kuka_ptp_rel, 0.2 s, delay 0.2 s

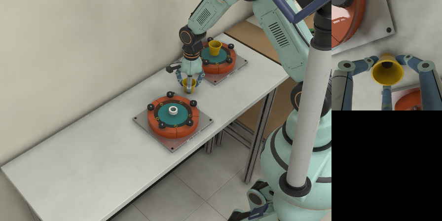R joints 4 32 111 1 30 52, 448 -33 870, 0 0 -100, 54 -84 0, 39, tips 0 -27 146, 25 14 146, -23 14 146. Torso joints 288. Base. Camera -186 945 1932, 42 -55 -72, -79 -61 1

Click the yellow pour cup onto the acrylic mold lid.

PTP_REL {A1 -0.34, A2 -1.55, A3 0.19, A4 -0.12, A5 1.35, A6 0.45}
GRIP(23.6)
